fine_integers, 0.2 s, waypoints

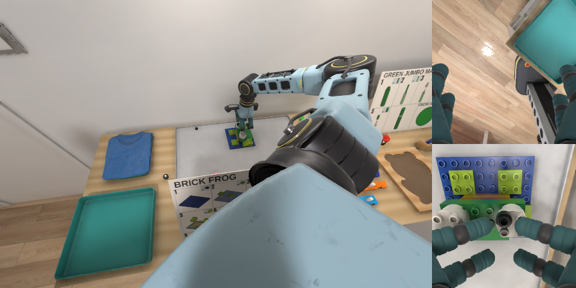R 365 -537 73, 0 0 -100, 78 -62 0, 19, tips 19 -18 109, 19 17 109, -19 17 109, -19 -17 109. L 456 341 370, 0 0 -100, 0 -100 0, 112, tips 19 66 131, 19 -66 131, -19 -66 131, -19 66 131. Base. Head -48 55. Camera 101 -54 676, 38 -43 -82, -74 -67 0
36522,-53702,7298,-28246,-13649,11,1853,1867,-1763,10877,1857,1710,10894,-1857,1711,10907,-1857,-1709,10904,45572,34054,37012,31414,-2,-29,11170,1857,6611,13104,1857,-6612,13102,-1857,-6612,13102,-1857,6613,13101,0,0,0,-8372,9586

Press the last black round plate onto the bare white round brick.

36773,-53479,8818,-28245,-13644,11,1891,1866,-1770,10870,1857,1707,10905,-1857,1734,10898,-1857,-1732,10896,45580,34064,36999,31413,-1,-37,11170,1857,6610,13104,1857,-6612,13102,-1857,-6612,13102,-1857,6613,13101,-5,-15,0,-8368,9588
